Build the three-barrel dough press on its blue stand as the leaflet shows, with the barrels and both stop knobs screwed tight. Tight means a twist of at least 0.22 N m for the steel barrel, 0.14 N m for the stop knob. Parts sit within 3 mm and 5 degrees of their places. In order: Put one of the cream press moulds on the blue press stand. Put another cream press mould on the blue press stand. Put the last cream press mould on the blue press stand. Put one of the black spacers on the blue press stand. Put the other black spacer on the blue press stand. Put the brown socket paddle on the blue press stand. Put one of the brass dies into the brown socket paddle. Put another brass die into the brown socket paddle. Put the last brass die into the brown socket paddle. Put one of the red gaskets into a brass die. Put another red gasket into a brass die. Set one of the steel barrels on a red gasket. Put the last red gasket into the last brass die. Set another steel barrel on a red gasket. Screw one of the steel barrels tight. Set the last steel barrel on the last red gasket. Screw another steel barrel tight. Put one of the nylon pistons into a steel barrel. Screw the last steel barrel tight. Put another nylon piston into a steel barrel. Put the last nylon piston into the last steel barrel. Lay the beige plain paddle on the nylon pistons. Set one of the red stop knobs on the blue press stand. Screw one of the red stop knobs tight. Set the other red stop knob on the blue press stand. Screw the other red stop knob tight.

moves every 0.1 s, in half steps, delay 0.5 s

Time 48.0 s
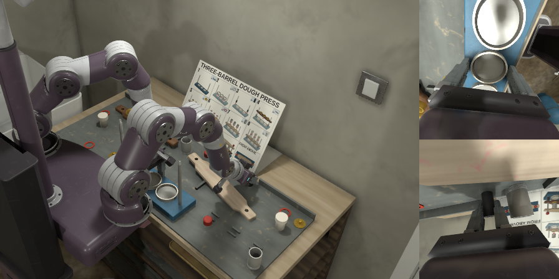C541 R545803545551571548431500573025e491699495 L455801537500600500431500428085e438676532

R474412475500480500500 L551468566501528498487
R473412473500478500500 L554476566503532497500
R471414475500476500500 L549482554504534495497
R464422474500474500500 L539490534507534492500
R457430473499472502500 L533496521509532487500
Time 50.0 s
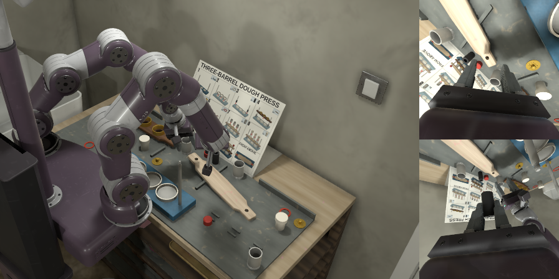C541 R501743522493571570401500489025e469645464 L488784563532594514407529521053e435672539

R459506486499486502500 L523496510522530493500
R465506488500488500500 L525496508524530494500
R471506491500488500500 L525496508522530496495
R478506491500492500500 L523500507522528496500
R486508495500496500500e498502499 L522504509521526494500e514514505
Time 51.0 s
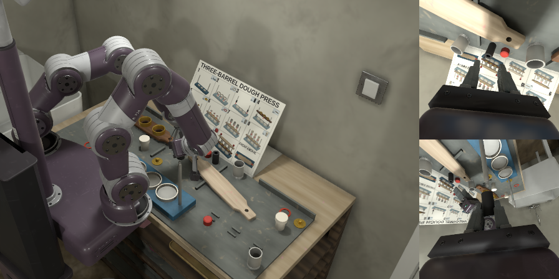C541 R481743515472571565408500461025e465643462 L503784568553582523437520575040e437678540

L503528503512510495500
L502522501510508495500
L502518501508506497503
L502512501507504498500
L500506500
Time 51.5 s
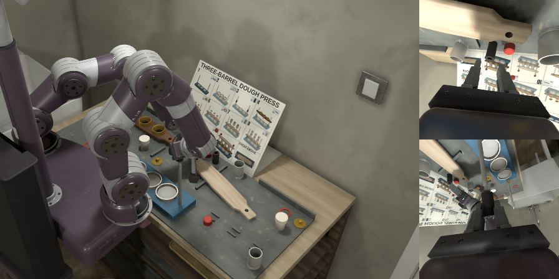C541 R480745514472571565408500461025e466644462 L508792570561575526455507589037e442688542

L498502499501502498496
hold
hold
hold
hold
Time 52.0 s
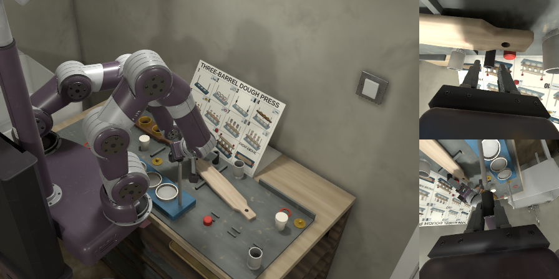C541 R480745514472571565408500461025e466644462 L509797570565571528460500592040e443694542

hold
R498500499 L499500502
R498502499 L500502503
R498506499e514500505 L503504503
R500510497 L506508502
R498514499 L510510504500500500500
R497520500 L512514505
R496524499 L512512508
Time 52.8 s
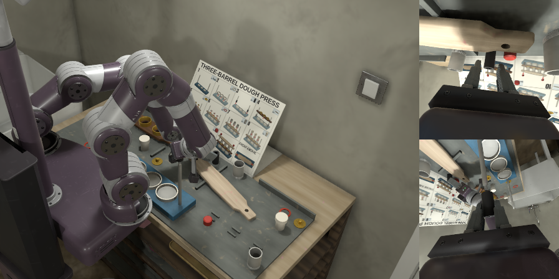C541 R480745514472571565408500460025e466644462 L509798570565571528461500592036e443694542

R498528499 L508512507
R498532499 L506508505
R497534497 L506506502
R497538497 L503504503
R496544499 L502502501
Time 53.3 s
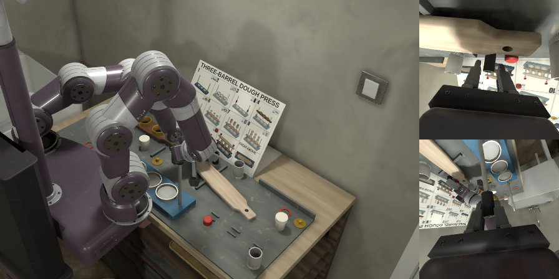C541 R481749514472571565408500460025e470645464 L512801571565571528461500592036e444698543

R496550499
R497552497
R497556497
R498560499
R498560499
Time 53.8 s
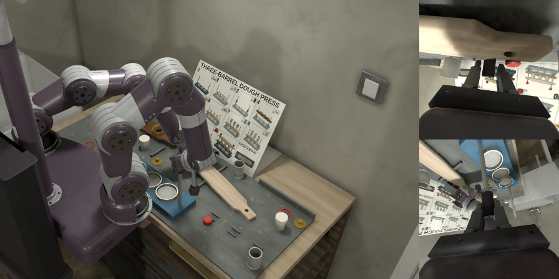C541 R481760514472571565408500460025e480654468 L514804573565571528461500592036e445702544

R498558499
R497552500
R497546500
R497542500
R498536499
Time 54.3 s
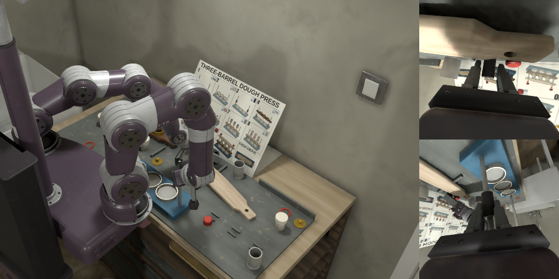C541 R481774514471571565408500460025e488665472 L514804573565571528461500592036e445702543

R498530499
R498526499
R496520499
R496516499
R498510499
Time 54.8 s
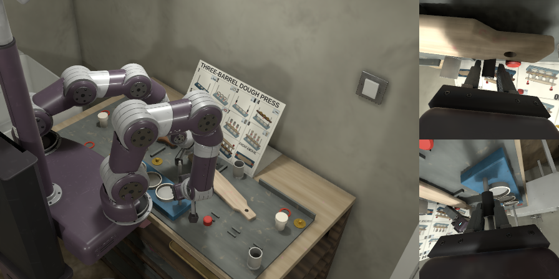C541 R481790514472571565408500460025e496680476 L514804573565571528461500592036e445702543

R498504499
hold
hold
R497498500500500500514 L497498500500500500484
R497500500500500500509
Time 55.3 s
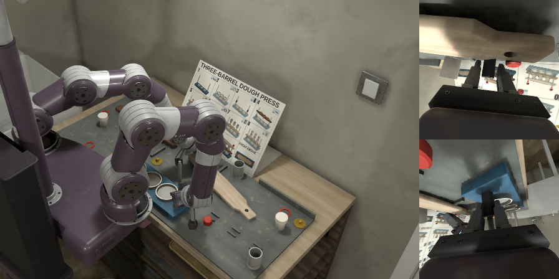C541 R480796514472571565408500460025e498686476 L514804573565571528461500592036e445702543

hold
R497498500
L497498500500500500495
hold
hold
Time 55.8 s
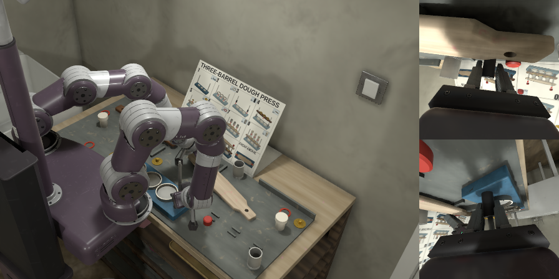C541 R481796514472571565408500461039e498686477 L514804573565571528461500592025e445702544

R500492494 L497488497
R503486487 L496478499
R507476477 L494464498
R512466471500502500500 L491450498
R523460467500508497500 L486434495500502500500
R536456468500514494500 L480422493500504500500
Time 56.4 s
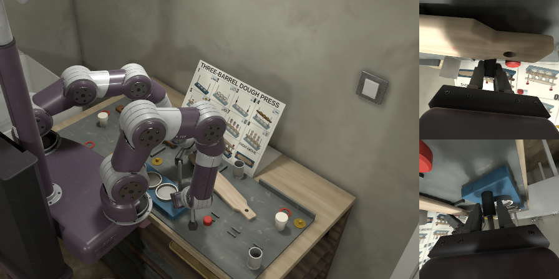C541 R481796514472571565408500461034e498686476 L514804573565571528461500592024e445701543

R548456470498522493500 L474416490500506500500
R558460474498530493500 L468414488500508500500
R560464481497534492500 L464412487500510500500
R554470487495534490500 L461414487500510500500
R545480497494534492500 L454422492500512500500
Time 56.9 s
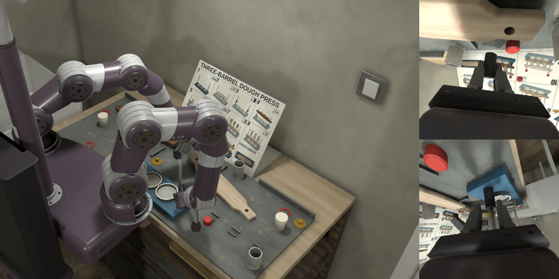C541 R486788507476571566406501465034e498677467 L512791572565571527462500592024e441687542

R540488503492534493500 L446432495497514500500
R537492506491534495500 L435444501497516500500
R539494507491534495500 L424456508500518500500
R537494506491534495500 L419462511500520500500
R539492505491534492500 L416464511500520500500
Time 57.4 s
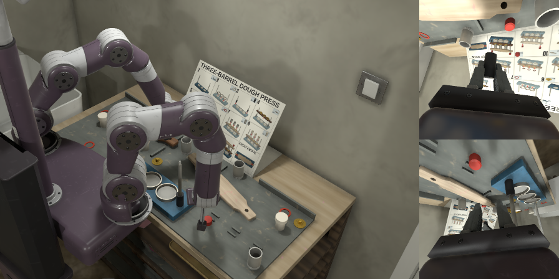C541 R499780501498574567401507489034e493668461 L504770569567571523469499595024e432670540

R537490503491534492500 L410464511499520502500
R537490503491534495500 L410464511499522502500
R537492503491534495500 L412466513500522500500
R537492503491534495500 L414468513500520500500
R536494502490534496500 L417470510499520502500
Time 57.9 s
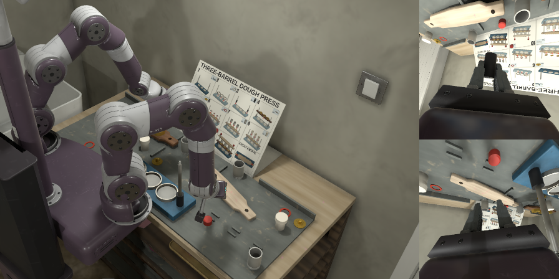C541 R512778503524579557403513523034e484664466 L484755570570570511485500599024e413653543

R534494501490532499500 L421470508499520502500
R533498499491526508500 L426476502499518502500
R535506496491522519500 L432482496500516500500
R537508495490522526500 L441488488500516500500
R537508495489520528500 L451496481499516502500
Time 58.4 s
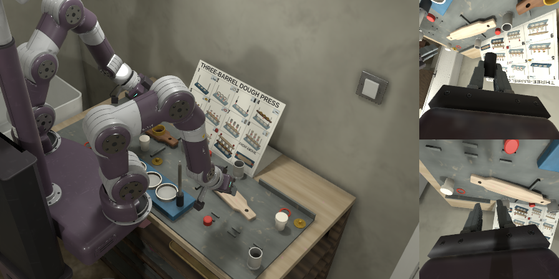C541 R522776504542581542414519548034e478664469 L463746573571570499502499600024e400646546

R535506496492518527500 L456502475499516502500
R535506493490520526500e571492528 L458506472500516500500e490500499
R534506492489520525500 L463506470500514500500
R531508492489518525500 L470506471499512502500
R529504494491516522500 L476506473499510502500
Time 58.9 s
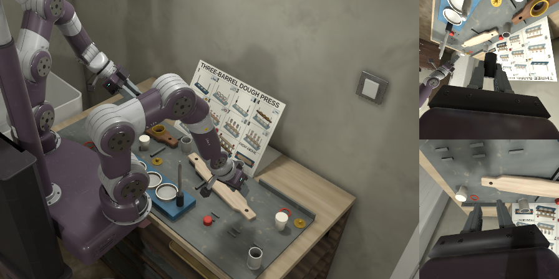C541 R531777504539589523427515566034e480665473 L443741573570570487518499598024e388642545

R527502494493514520500 L477506477500508500500
R522500496493512517500 L482508484500506500500
R520500499494512513500 L489510491
R514502499494510510500 L495508496
R510502498495506509500 L496506499
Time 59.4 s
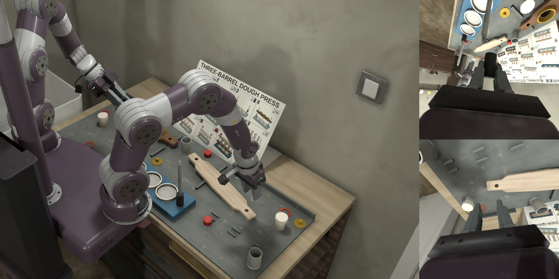C541 R540779503518598509437504578034e495666479 L434742566567571478531500595024e384642544

R507500498498504506500
R504498498
R503496500500502500500
hold
hold
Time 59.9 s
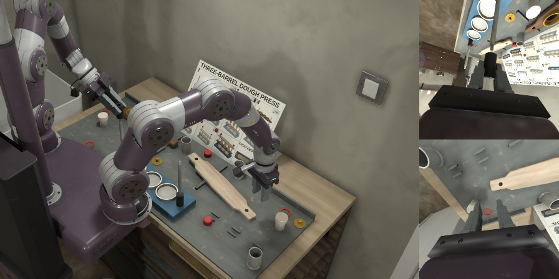C541 R547780502502600501447501585034e504672481 L430745562566571475535500594024e383643546

hold
L498500499
L500504497
L500508497
L498512499
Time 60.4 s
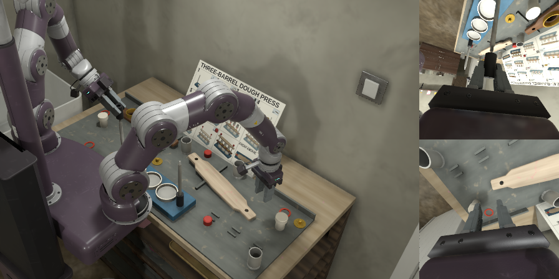C541 R548780502500600500448500586034e505673481 L430745562566571475535500594024e383643546

L498514499
L498518499
L498524499
L497528500
L496532499
R498500499 L500538497
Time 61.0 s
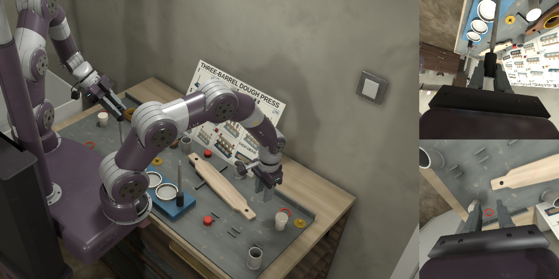C541 R548780502500600500448500586034e504673481 L430748562566571475535500594024e384644548

L498540499
L498544499
L498550499
L500554497
L498556499
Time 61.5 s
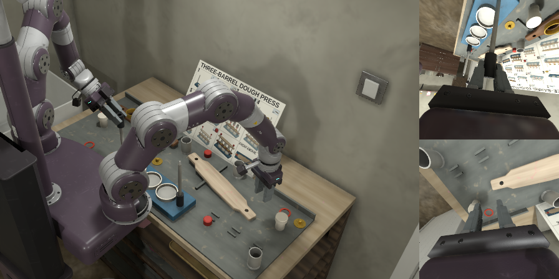C541 R548780502500600500448500586034e504673481 L430755562566571475535500594024e385648554

L500558500
L500558500
L500556500
L498554499502500501500
L498548499
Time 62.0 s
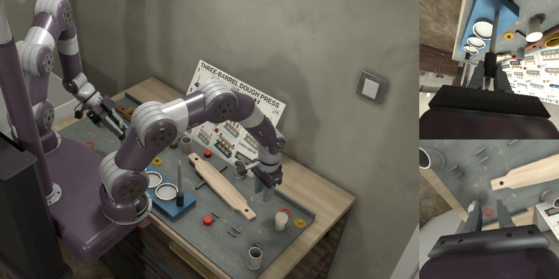C541 R548780502500600500448500586034e504673481 L430771562566570475535500594024e388662567

L498542499
L498538499
L498532499
L498526499
L498520499
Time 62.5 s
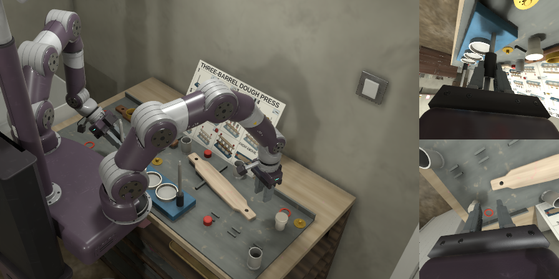C541 R548781502500600500448500586034e504673481 L430786562566571475535500593024e391676575

L498516499
L498510499
L500506497500500500514
L500502497500500500510
L498500499
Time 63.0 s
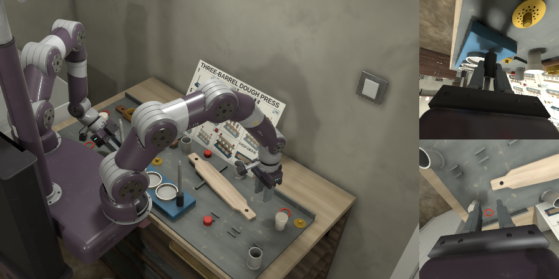C541 R548781502500600500448500586034e504673481 L430795562566571475535500594024e391685578

hold
hold
hold
L494492500501500498500
L487486502504498498500
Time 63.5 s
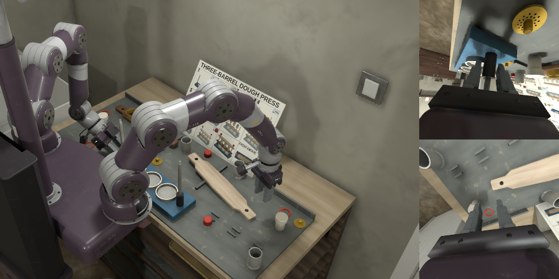C541 R548781502500600500448500586034e504673481 L430797562566571475535500594034e392687579

L476476509507498498500
L469466518510496498500
L464456532515494498500
L462448546521492497500
L464446559525490498500
L467450567527488503505
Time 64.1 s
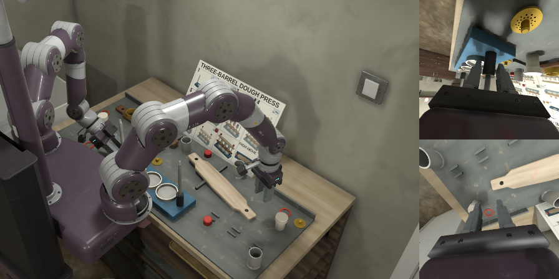C541 R548781502500600500448500586034e504673481 L428795562567571477534498594034e390686579

L479462564530490505500
L492474554530490508500
L500482548530490511500
L504488544532490515504
L503490542531490516500
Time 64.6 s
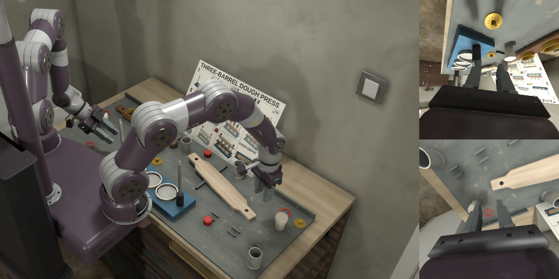C541 R548780502500600500448500586034e504673481 L419782575569572496527480594037e379673574

L501490541528490519504
L503490542527492524500
L503490542526492525504
L501488544522492527500
L501488544517492529504
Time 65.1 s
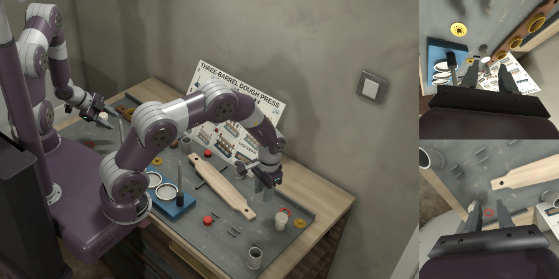C541 R548781502500600500448500586034e504673481 L417777590559577526522454586043e381664563

L503490542513492530500
L507496538508496531504
L518506531496502526500
L530514526484508521505
L537520525477514520500
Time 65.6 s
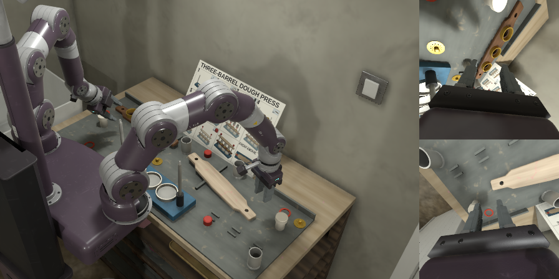C541 R548781502500600500448500586034e504673481 L418774602537581546529443577055e389662554

L537522525473514519504
L536522523474514517500
L538522520474516517505
L535520520474516517500
L533520521476514516503
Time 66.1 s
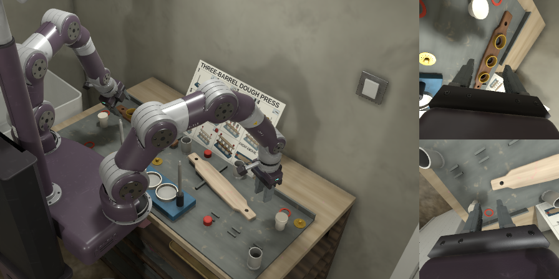C541 R548781502500600500448500586034e504673481 L423776610520589541543454578064e395664554

L531520519478514513500
L528522517481512513500
L521526513486508509500
L514532512492504503500
L509536508496502502500
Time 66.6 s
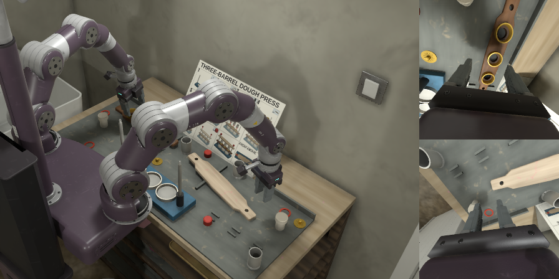C541 R548781502500600500448500586034e504673481 L434782617508599515560483579077e404674566

L505538507500502500505
L502534504
L502526504501500498497
L502516501
L500510500
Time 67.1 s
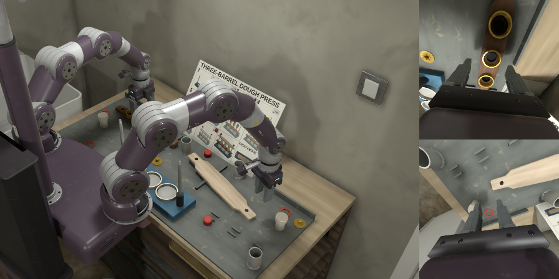C541 R548781502500600500448500586034e504673481 L440791622500600499567501575076e412691575

hold
L498500499
hold
hold
hold
